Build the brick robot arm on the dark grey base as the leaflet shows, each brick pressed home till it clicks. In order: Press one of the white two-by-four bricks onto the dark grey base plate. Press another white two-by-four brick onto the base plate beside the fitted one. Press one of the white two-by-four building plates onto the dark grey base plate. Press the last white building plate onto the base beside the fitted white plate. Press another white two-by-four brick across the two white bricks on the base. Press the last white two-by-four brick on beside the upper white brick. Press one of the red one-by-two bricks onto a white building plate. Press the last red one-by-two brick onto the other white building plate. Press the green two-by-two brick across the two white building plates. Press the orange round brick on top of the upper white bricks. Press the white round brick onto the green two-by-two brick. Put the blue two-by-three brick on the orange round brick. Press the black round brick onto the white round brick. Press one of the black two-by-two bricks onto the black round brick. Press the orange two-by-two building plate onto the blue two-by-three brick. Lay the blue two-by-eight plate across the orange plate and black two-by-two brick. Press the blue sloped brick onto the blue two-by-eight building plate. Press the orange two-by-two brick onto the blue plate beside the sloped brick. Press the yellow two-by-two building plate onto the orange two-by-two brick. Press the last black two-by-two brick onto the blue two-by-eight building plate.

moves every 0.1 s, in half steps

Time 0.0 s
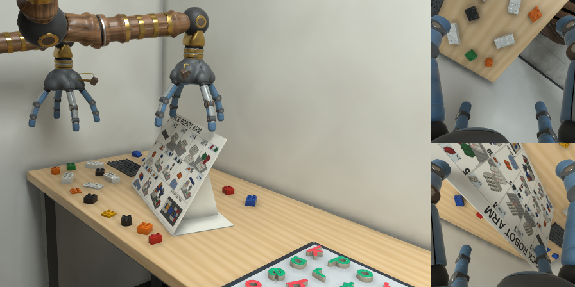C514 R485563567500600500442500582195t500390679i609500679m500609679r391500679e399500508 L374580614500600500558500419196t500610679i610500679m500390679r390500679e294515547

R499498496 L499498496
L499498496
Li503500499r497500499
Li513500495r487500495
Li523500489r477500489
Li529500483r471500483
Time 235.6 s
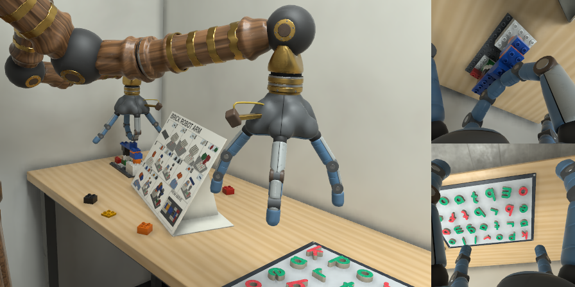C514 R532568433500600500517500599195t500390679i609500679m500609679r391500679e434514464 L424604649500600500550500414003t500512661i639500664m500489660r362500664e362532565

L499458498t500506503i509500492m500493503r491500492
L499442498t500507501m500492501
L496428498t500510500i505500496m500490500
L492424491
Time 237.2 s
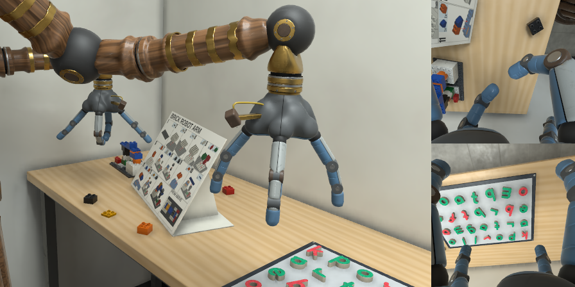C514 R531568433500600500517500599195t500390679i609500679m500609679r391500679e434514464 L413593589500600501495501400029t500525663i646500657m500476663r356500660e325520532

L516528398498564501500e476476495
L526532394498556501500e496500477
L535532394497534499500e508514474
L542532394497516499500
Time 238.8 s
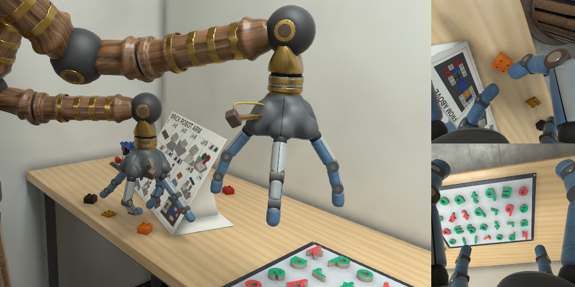C514 R532568433500600500517500599195t500390679i609500679m500609679r391500679e433514464 L458619520499600501454500411029t500525663i646500657m500476663r356500660e354544522

hold
hold
hold
hold
hold
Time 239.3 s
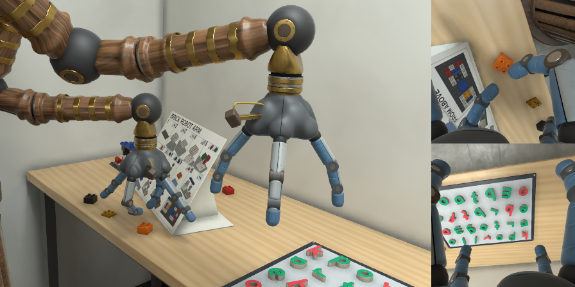C514 R532568433500600500517500599195t500390679i609500679m500609679r391500679e433514464 L458619520500600500454500411029t500525663i646500657m500476663r356500660e354544522

L498500501
hold
L499500498
hold
hold
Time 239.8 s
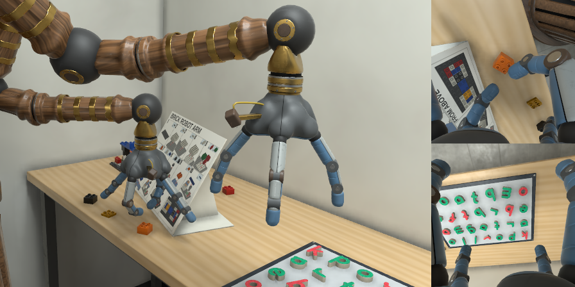C514 R532568433500600500517500599195t500390679i609500679m500609679r391500679e433514464 L459620520500600500454500411029t500525663i646500657m500476663r356500660e354544522

L496522498
L496542498
L499544498
L499536498
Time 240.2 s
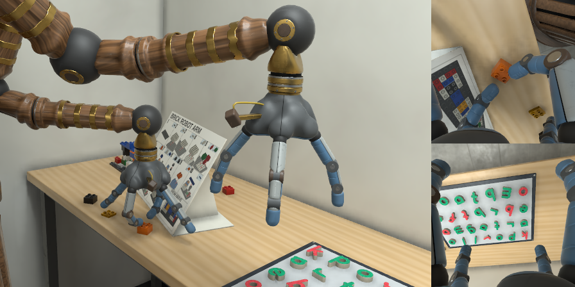C514 R532568433500600500517500599195t500390679i609500679m500609679r391500679e433514464 L459628520500600500454500411029t500525663i646500657m500476663r356500660e355545522

L497520499
hold
hold
Lt500497500m500503500r498500498
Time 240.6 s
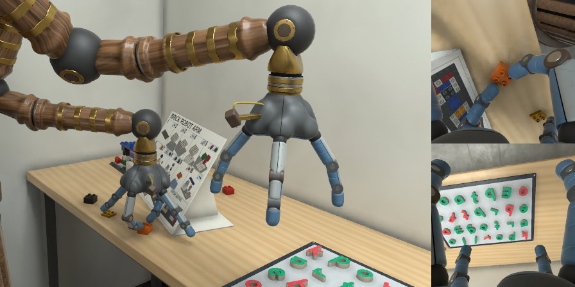C514 R532568433500600500517500599195t500390679i609500679m500609679r391500679e433514464 L458630520500600500454500411029t500524663i646500657m500476663r356500660e355545522

Lt500491500m500508500
Lt500499499i499500501m500501499
Lt500499499i497500502m500502499r499500499
Lt500496500i499500500m500504500r497500497
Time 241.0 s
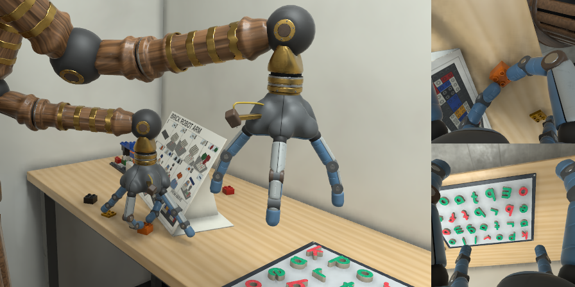C514 R532568433500600500517500599195t500390679i609500679m500609679r391500679e433514464 L458630520500600500454500411021t500520662i644500659m500480662r358500661e355545522

Lt500496501i501500499m500504501
Lt500499501m500501501
Lt500500498i499500501m500501498r497500497
Li496500504r498500498
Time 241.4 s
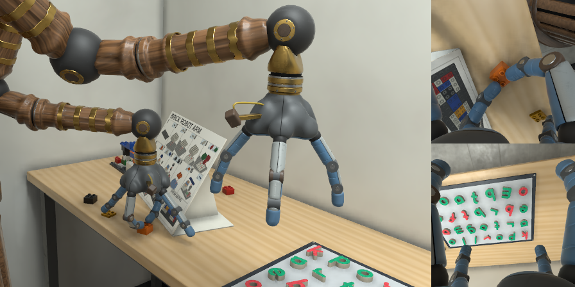C514 R532568433500600500517500599195t500390679i609500679m500609679r391500679e433514464 L458630520500600500454500411019t500519663i645500658m500481663r359500662e355545522

Li495500504r498500498
Li496500504r498500498
Li498500502
Li498500501
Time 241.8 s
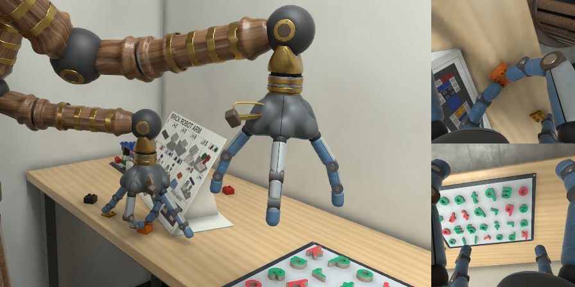C514 R532568433500600500517500599195t500390679i609500679m500609679r391500679e433514464 L458630520500600500454500411019t500519662i641500662m500481663r362500664e355545522

L495496499i500500499m500502499r497500497
L479488503t500499499i499500500r498500498
L458480511i496500503r498500498
L430472523r497500498e436460514
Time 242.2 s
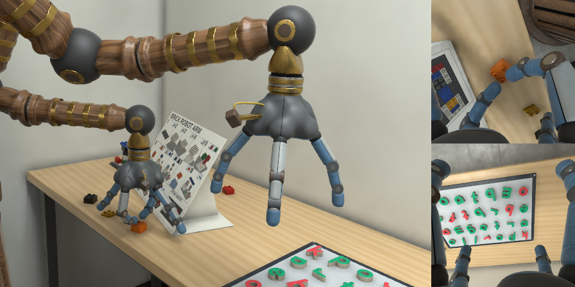C514 R532568433500600500517500599195t500390679i609500679m500609679r391500679e433514464 L452627522500600500454500411017t500518662i638500664m500482662r365500666e351542522

L409468530t500499500i495500504e417444516
L401466537i496500503m500501499r497500497e411436511
L401466544t500497501i510500492m500504501r491500492e414432507
L404464550t500496501e418426507
